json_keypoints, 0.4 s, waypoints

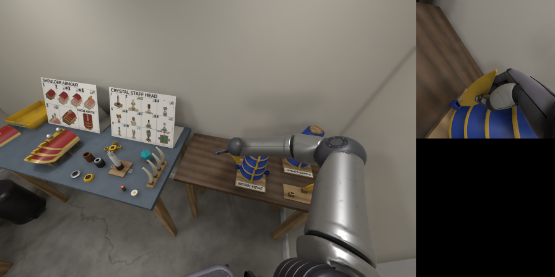R 553 -283 140, -3 -15 -99, 88 -48 5, 0, tips 13 33 104, 20 45 105, 5 44 105, -8 36 47. Base. Head -15 46. Camera 129 -23 747, 67 -18 -72, -26 -97 0
{"arm": {"points": [556.5, -265.7, 258.8, 544.6, -278.4, 139.6, 562.2, -287.9, 140.6], "thumb": [13.2, 32.8, 104.2], "index": [20.3, 44.7, 105.0], "middle": [5.3, 44.3, 105.1], "ring": [-8.4, 36.1, 46.6]}, "base": [0.0, 0.0, 0.000], "head": [-0.262, 0.802]}

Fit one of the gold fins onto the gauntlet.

{"arm": {"points": [555.7, -267.4, 249.6, 543.7, -280.2, 130.4, 561.9, -289.6, 131.4], "thumb": [19.5, 71.8, 78.2], "index": [14.9, 24.6, 93.7], "middle": [3.6, 24.5, 91.6], "ring": [-8.4, 35.6, 46.9]}, "base": [0.0, 0.2, 0.000]}
